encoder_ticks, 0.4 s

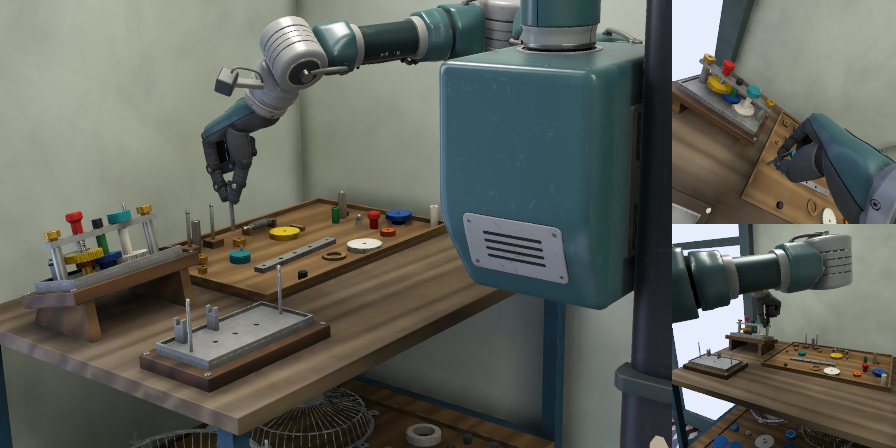R joints 100 41 -96 108 -119 73 -107, 586 -75 151, 2 2 -100, 100 0 2, 0, tips 16 39 124, 16 54 125, 6 44 64, -10 43 57, -22 42 52. Torso joints 632. Camera -471 956 518, 62 -74 -27, -77 -64 -3
3182,2519,951,3275,691,2876,830,0,16,39,124,16,54,125,6,44,64,-10,43,57,-22,42,52,632

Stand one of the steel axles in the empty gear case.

3206,2492,942,3400,681,2943,968,0,17,47,121,17,47,123,6,45,64,-11,43,57,-21,42,52,628
